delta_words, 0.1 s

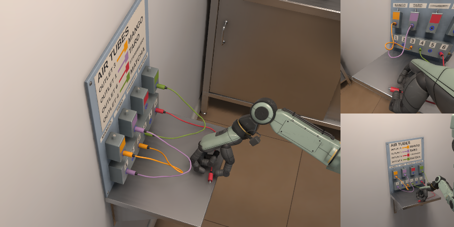R 137 1280 830, -11 88 -47, -97 0 23, 14, tips 22 33 129, 23 79 130, 8 52 89, -14 48 80. Camera 1291, 1 77 64, 100 -1 0

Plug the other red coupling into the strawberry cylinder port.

R left 1 down 10 near 2 tipaway 0 open 1t500499500i500501500m500500500r500500500
